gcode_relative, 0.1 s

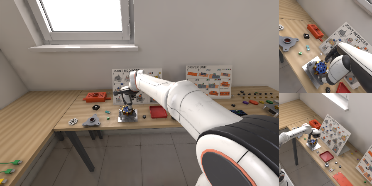R 585 210 109, 1 2 -100, 92 38 1, 42, tips 21 22 177, 22 110 178, 9 62 105, -14 58 93, -31 56 83. Base. Camera 30 153 586, 83 -4 -56, -5 -100 0

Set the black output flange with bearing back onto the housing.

G91 G1 X-0.3 Y-0.3 Z1.9 A0.0 B0.0 C0.0 S42.4
M100 (little) 0.7 -1.0 0.6
